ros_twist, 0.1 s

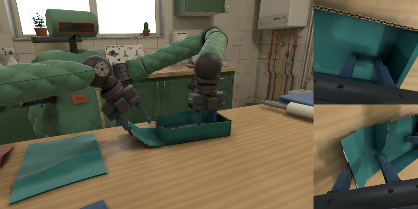R 594 -47 49, 26 46 -85, 42 74 53, 55. L 712 147 15, 0 0 -100, 51 86 0, 39. Base. Camera 1061 -416 295, -69 66 -29, 70 72 -3

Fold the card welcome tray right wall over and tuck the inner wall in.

right_twist: {linear: {x: 0.006, y: 0.003, z: 0.013}, angular: {x: 0.01, y: -0.03, z: 0.00}}
right_gripper: {position: 0.055}
left_twist: {linear: {x: -0.004, y: 0.000, z: -0.054}, angular: {x: 0.00, y: 0.00, z: 0.00}}
left_gripper: {position: 0.040}
cmd_vel: {linear: {x: 0.000, y: 0.000}, angular: {z: 0.00}}
